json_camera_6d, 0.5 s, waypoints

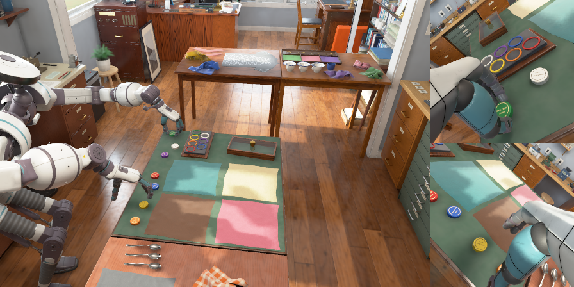R -347 213 1400, 0 84 55, 98 -10 15, 119, tips 21 -13 152, 30 130 154, 6 130 155. L -246 -65 1946, 0 84 55, -99 -8 13, 31, tips 22 -30 153, 30 -81 155, 5 -81 155. Base. Camera 1849, 0 -84 -55
{"right": {"position": [-0.347, 0.213, 1.400], "rotation": [-0.178, -0.540, 0.823, 0.984, -0.098, 0.148], "gripper": 0.119, "thumb": [0.021, -0.013, 0.152], "index": [0.030, 0.130, 0.154], "middle": [0.006, 0.130, 0.155]}, "left": {"position": [-0.246, -0.065, 1.946], "rotation": [-0.153, 0.540, -0.828, -0.988, -0.084, 0.129], "gripper": 0.031, "thumb": [0.022, -0.030, 0.153], "index": [0.030, -0.081, 0.155], "middle": [0.005, -0.081, 0.155]}, "base": [0.000, 0.000, 0.000]}

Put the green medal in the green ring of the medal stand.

{"right": {"position": [-0.347, 0.213, 1.400], "rotation": [-0.178, -0.540, 0.823, 0.984, -0.098, 0.148], "gripper": 0.119, "thumb": [0.021, -0.013, 0.152], "index": [0.030, 0.130, 0.154], "middle": [0.006, 0.130, 0.155]}, "left": {"position": [-0.246, -0.079, 1.938], "rotation": [-0.154, 0.539, -0.828, -0.988, -0.084, 0.129], "gripper": 0.016, "thumb": [0.022, -0.042, 0.151], "index": [0.029, -0.074, 0.153], "middle": [0.006, -0.076, 0.153]}, "base": [0.000, 0.000, 0.000]}
